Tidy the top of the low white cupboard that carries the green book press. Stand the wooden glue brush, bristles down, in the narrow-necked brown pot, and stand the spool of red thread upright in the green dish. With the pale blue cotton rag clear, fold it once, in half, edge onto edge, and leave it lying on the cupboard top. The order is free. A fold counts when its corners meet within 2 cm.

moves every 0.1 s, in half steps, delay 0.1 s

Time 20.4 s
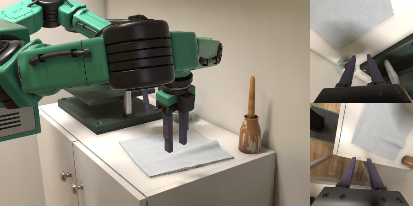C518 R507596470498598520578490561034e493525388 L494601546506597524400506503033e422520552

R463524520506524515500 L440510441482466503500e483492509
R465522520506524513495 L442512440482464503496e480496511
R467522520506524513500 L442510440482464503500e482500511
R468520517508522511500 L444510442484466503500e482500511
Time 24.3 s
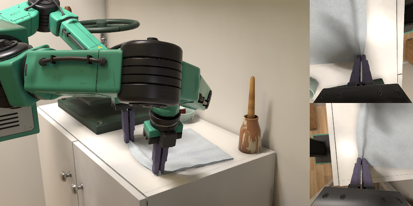C518 R498615478488595529593500538003e497533394 L478615526498600505407500462003e419524555

hold
hold
hold
R505490503 L502492502
R511474504 L509476505
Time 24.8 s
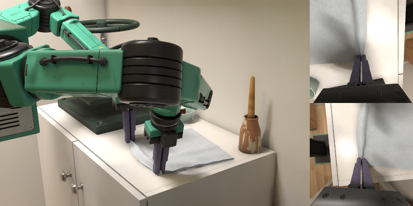C518 R498615478488595529593500538003e497533394 L478615527498600505407500462003e419524555

R519454507 L520454509501500496500
R526438512 L526438512503498493500
R535434517500498498500 L537434514503498491500
R548438521502498498500 L548438519505500491500
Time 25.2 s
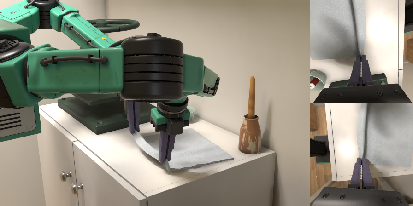C518 R504604480488595529593500538003e497530395 L483605529501600506408504461003e418520554

R561452525502500498500 L561452525506500489500e520486483
R567468528501500496500 L571466527506500485500e525490480
R572488529 L573488529506500485500
R572508529501500496500 L572508531508500485500
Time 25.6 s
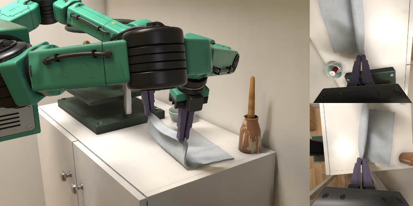C518 R517595486490595529592498539003e499529402 L497596534510599509408513462003e423519550

R565530526 L565530528508500485500
R556544521501502496500 L556546523506500485500
R541548516 L541550518504500487500
R526546512501500496500 L526544510503500491500
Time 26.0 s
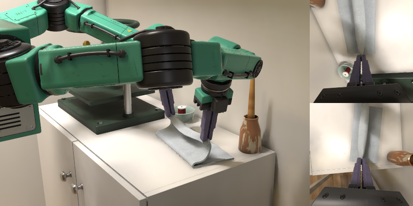C518 R531602491491595530592497538003e502533412 L511603540518597513410522462003e430526547

R515538508 L515538506
R511530504 L509530505501500496500
R504516501 L504516501
L500504500
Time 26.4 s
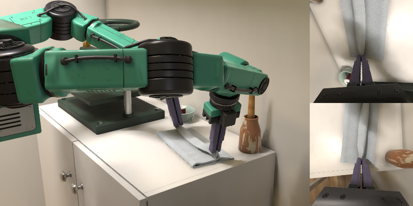C518 R535610493492595530592496538003e502537415 L515611541521597514411525463003e432530546

R498498498
R498498498
hold
L498500500
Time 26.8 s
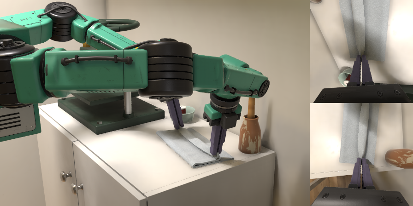C518 R535610493492595530592495538003e502537415 L515611541521597515411525463003e432530546

hold
L498500500
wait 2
R498498500500500498510 L498498500500500498510
R498498500500500498509 L498498500500500498509
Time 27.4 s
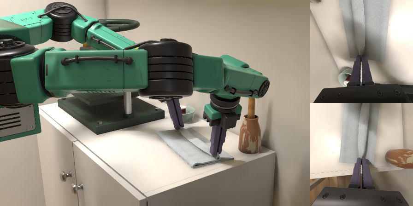C518 R535611493492595530592495538003e502537415 L515611541521597514411525463003e432530546

hold
L498498500502500500497
L498498500502500500494
hold
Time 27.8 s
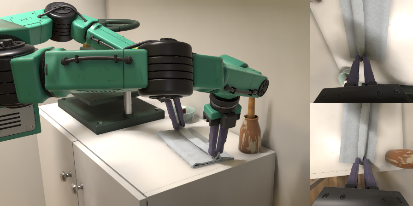C518 R535611493493595530592495538012e502537415 L515611541522596515411526463005e432530546

L498500500500500500507
hold
L496498499
hold
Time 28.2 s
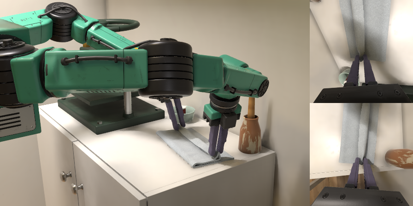C518 R535611493493595530592495538012e502537415 L515612541522596515411526463012e432530546

hold
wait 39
R496498499500500500518 L498498500500500500518
R493498497e500494500 L493494497
R491498497 L489490496
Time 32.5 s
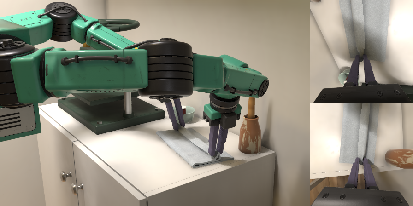C518 R535611493493595530592495538012e502536414 L515611541521597515411526463014e431530546

R498498500 L496492501
R511498504 L511498506
R528500512 L531500513
R543500517 L546500519
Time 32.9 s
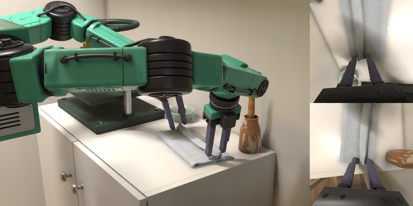C518 R536610493493595530592495538030e502537417 L516610542522596515411526463030e433531544

R546500519 L546498519
R539496516 L537496514
R522488511 L522488509
R505478503 L505478503e508494487
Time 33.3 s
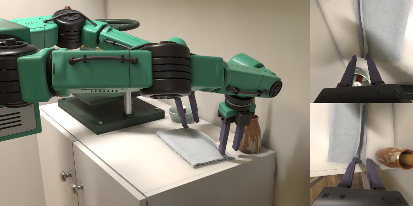C518 R546610497492595530592496538030e501540427 L526610545521597515411525463030e439535537

R491456497 L489456498e491474508
R478436491500500500518 L476436492500500498518e481460523
R459424484 L459426484e467446534
R446426478500500500532 L444426479500500500523
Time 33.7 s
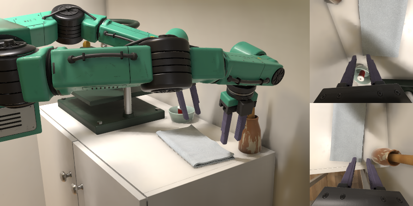C518 R543600496493595530592495538033e502533420 L523600544522596515411526463047e435526542

R442432477 L442432477
R448444478 L448444480
R468468487 L468468489
hold
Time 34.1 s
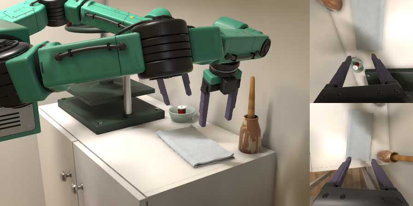C518 R533587492494595531592494538062e501527410 L512587540523596515411527463062e426518547

hold
R500500500
hold
hold
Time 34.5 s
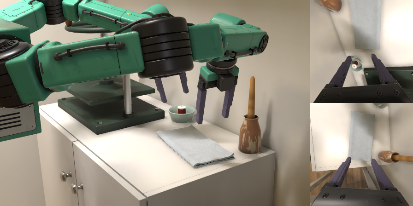C518 R533587492492595530592495538062e501527411 L512587540522596515411526463062e426518547

R495496497 L494496499
R495496497 L496494499
hold
L498498498
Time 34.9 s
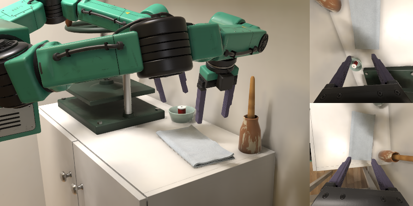C518 R532587491493595530592495538062e501527410 L512586540522596515411526463062e426518547

hold
hold
hold
hold
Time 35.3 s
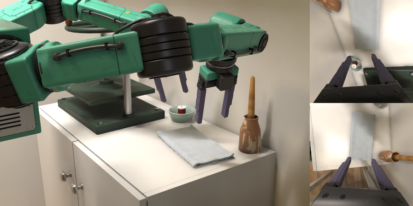C518 R532587491493595530592495538062e501527410 L512586540522596515411526463062e426518547

hold
hold
hold
hold
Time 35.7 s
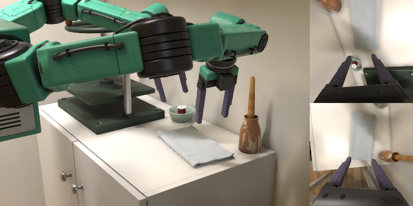C518 R532587491493595530592495538062e501527410 L512586540522596515411526463062e426518547

done
